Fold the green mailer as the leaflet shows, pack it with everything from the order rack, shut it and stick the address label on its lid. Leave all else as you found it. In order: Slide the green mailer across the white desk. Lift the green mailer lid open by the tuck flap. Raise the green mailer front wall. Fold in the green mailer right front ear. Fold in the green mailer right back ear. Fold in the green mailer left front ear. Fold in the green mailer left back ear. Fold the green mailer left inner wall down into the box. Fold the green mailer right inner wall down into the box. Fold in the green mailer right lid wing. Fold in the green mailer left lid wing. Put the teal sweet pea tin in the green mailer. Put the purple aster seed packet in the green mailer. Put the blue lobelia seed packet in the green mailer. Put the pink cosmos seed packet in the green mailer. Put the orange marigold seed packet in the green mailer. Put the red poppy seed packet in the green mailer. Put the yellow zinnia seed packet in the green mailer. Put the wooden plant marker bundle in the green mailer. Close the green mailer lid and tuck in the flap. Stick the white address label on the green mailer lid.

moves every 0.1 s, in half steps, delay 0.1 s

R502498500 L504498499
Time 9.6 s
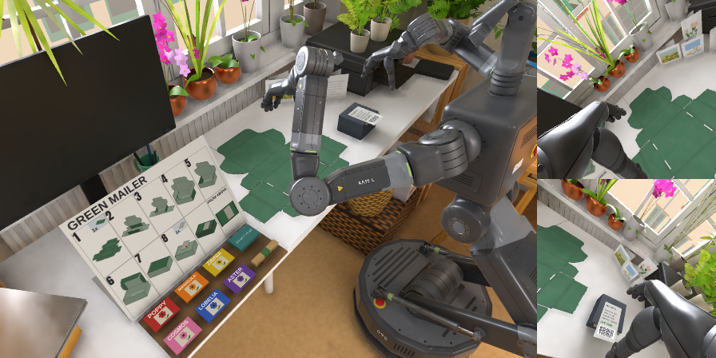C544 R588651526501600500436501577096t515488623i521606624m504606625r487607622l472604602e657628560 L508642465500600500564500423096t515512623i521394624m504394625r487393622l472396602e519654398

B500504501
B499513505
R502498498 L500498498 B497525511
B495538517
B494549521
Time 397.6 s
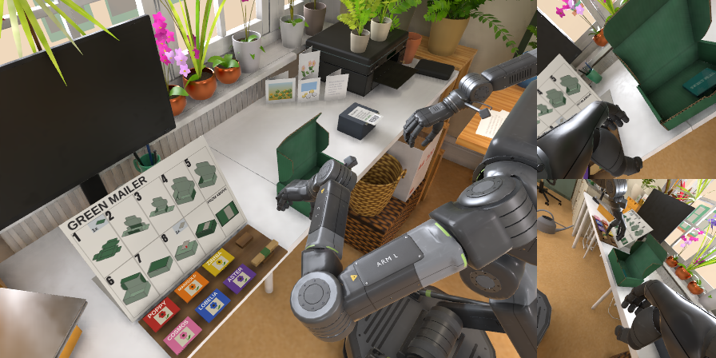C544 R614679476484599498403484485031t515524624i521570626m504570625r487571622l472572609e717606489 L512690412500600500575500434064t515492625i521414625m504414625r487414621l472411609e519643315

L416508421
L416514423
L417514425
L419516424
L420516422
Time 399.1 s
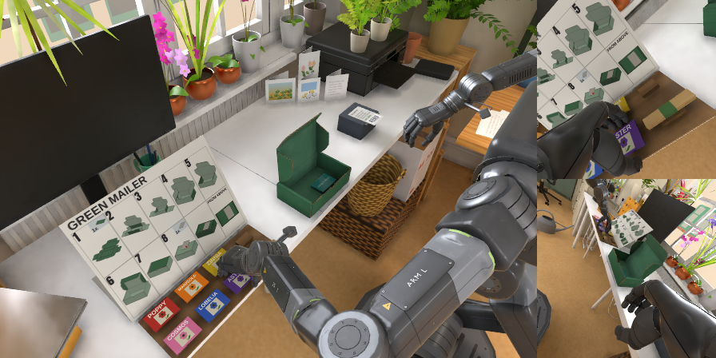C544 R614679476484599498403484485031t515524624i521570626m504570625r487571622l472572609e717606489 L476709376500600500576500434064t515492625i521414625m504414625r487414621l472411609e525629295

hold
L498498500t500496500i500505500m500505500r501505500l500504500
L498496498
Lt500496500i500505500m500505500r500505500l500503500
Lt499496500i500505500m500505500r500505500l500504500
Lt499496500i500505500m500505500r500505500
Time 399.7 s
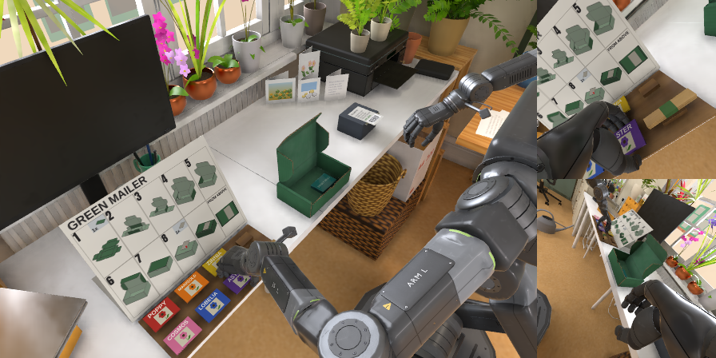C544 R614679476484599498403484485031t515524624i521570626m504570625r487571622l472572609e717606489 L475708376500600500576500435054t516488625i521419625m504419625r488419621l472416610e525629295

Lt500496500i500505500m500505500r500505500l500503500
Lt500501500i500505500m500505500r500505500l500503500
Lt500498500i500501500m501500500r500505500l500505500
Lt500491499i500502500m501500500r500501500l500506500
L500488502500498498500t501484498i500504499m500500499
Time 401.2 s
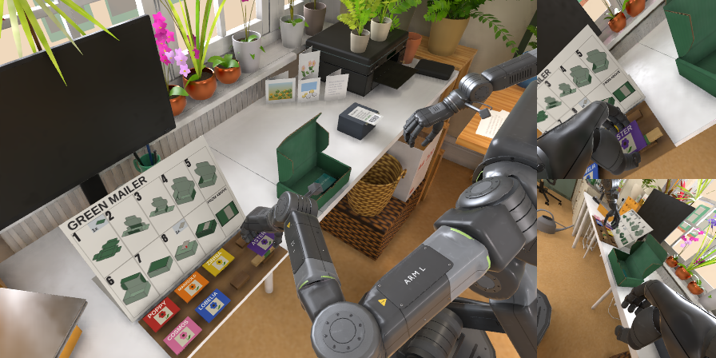C544 R614679476484599498403484485031t515524624i521570626m504570625r487571622l472572609e717606489 L493689394500600500576500435047t515485624i520424626m504424625r487424622l472427610e523630299

L580492582500502498500e477548571
L580494582
L579494584
L579496584500502500500
L577496589
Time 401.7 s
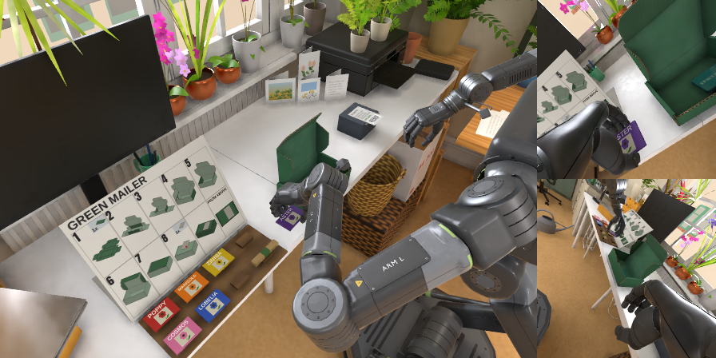C544 R614679476484599498403484485031t515524624i521570626m504570625r487571622l472572609e717605489 L512688413501600500575499434046t515485624i520424626m504424625r487424622l472427610e518642317

L576500589e496546612
L574504589
L570504592
L568504592
L562504595e525522615
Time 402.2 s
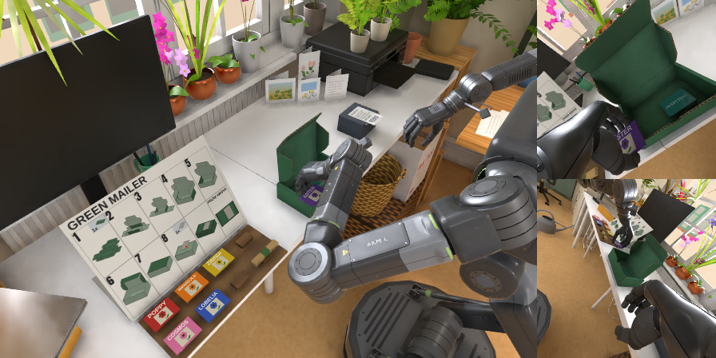C544 R614679476484599498403484485031t515524624i521570626m504570625r487571622l472572609e717606489 L531688437501600500575499434046t515485624i520424626m504424625r487424622l472427610e519655349

L556508596
L545510600
L535516604
L518528596
L501548577e528506556
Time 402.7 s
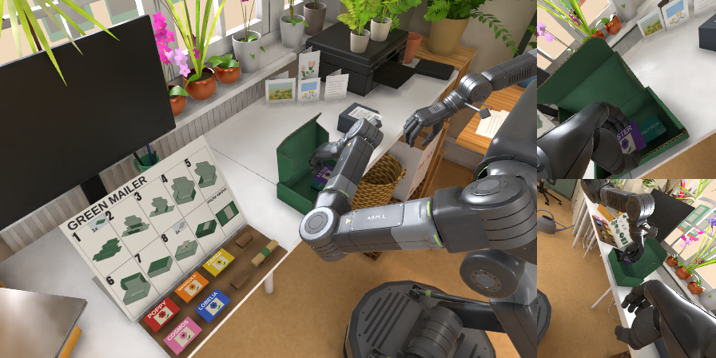C544 R615680477484599497403484485031t515524624i521570626m504570625r487571622l472572609e717605489 L542692461501600500575499433046t515485624i520424626m504424625r487424622l472427610e528658374

L490562548
L490566524
L493560505
L498548498
L499532496
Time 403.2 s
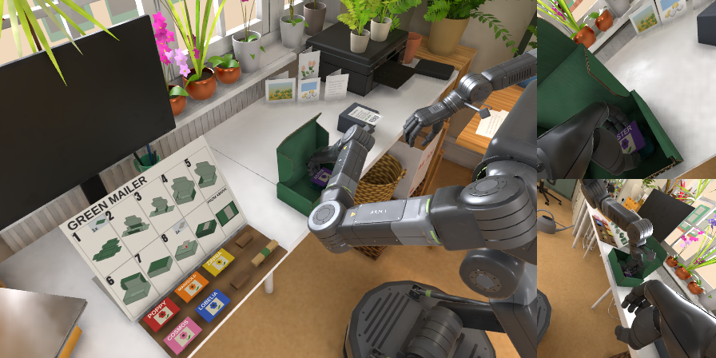C544 R614679476484599498403484485031t515524624i521570626m504570625r487571622l472572609e717606489 L540706468501600500575499433046t515485624i520424626m504424625r487424622l472427610e532661377

L500516498
hold
hold
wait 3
L497498496
hold
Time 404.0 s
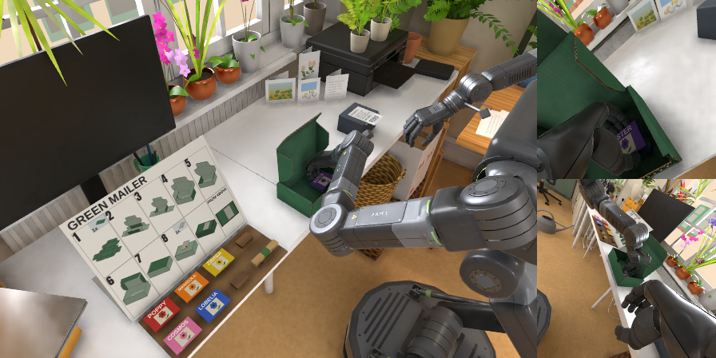C544 R615680476484599497403484485031t515524624i521570626m504570625r487571622l472572609e717606489 L540708468501600500575499433046t515485624i520424626m504424625r487424622l472427610e532662376

Lt499485498i501509498r500503499
hold
hold
Lt500492499i500504500m500502500r500501500
Lt501500500i499500500m500499500r500500501
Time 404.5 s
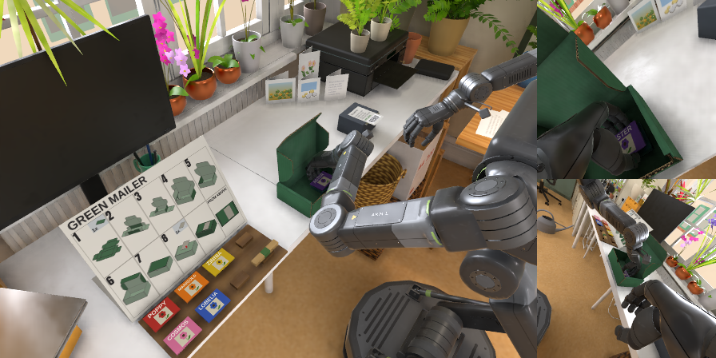C544 R615680476484599497403484485031t515524624i521570626m504570625r487571622l472572609e717606489 L540708468501600500575499433046t514486624i521425625m504424625r487425621l472427610e532662376

Lt500501500i499499500r500499500l500499500
Lt500501500i500498500m500498500r500498500l500498500
Lt500501500i500498500m500498500r500497500l500497500
Lt500502500i500497500m500497500r500497500l500496500
Lt500504500i500495500m500495500r500494500l500492500
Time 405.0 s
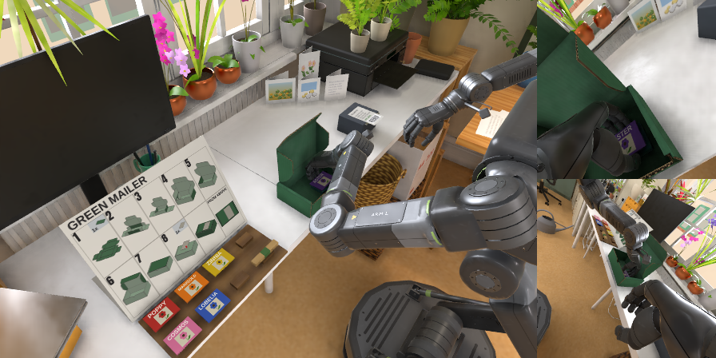C544 R615680476484599497403484485031t515524624i521570626m504570625r487571622l472572609e717606489 L540708468501600500575499433052t514488624i521421625m504421625r487422622l472424610e532662376

Lt500503500l501493500
Lt501500500l500493500
hold
Lt500502500i500497500m500497500r500497500l500496500
L500494498t500502500l500497500
L500484498m500498500
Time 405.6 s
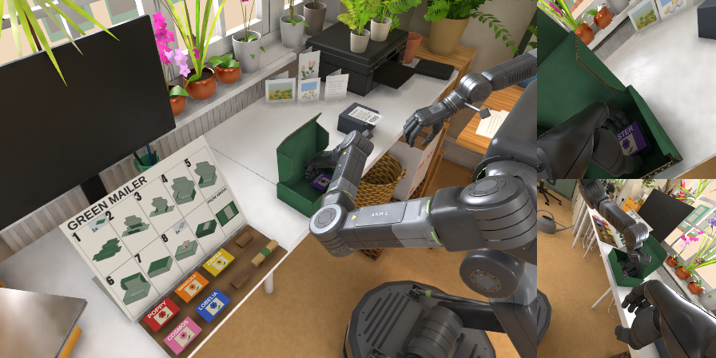C544 R615680476484599497403484485031t515524624i521570626m504570625r487571622l472572609e717606489 L540708468501600500575499433061t515491625i521416626m504415625r487415622l472413610e532662376

L500468500
L503448495l500499499e487478506
L508428489l500498499
L506424464t500501500r500499500l500499499
L502440429
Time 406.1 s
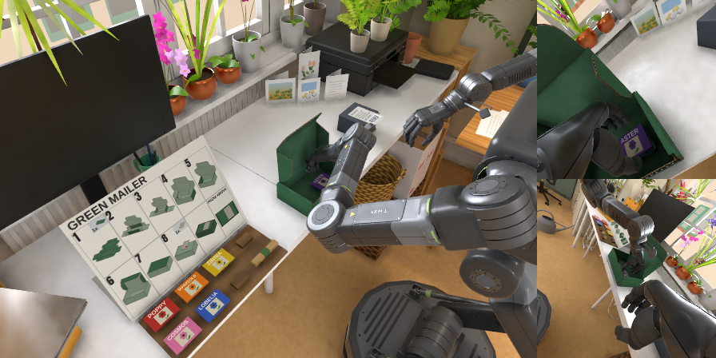C544 R614679477484599497403484485031t515524624i521570626m504570625r487571622l472572609e717606489 L541697467501600501575500433063t515492624i521414625m504414625r487414622l473414610e529658376

L490462402t500501500i500499500m500499500
L474476395
L459488399e464488403
L445494402
L435498403500498500500
